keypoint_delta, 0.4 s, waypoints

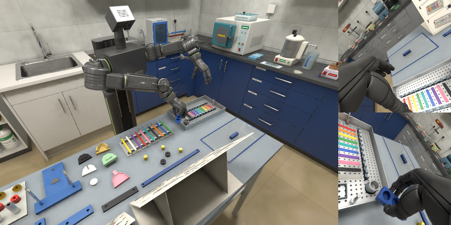R 56 557 721, 0 100 -1, 97 0 -24, 23, tips 13 20 104, 20 56 105, 5 56 105, -8 34 48, -18 34 44. L 176 418 877, 0 100 0, -73 0 68, 81, tips 13 10 103, 18 -89 104, 3 -90 105, -11 -90 102, -24 -88 86. Base. Camera 647, 0 60 80, 100 0 0

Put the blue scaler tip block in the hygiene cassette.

R493501559515500485486499523t501514496i499492498m500493498r500501499l500501499 L500500500
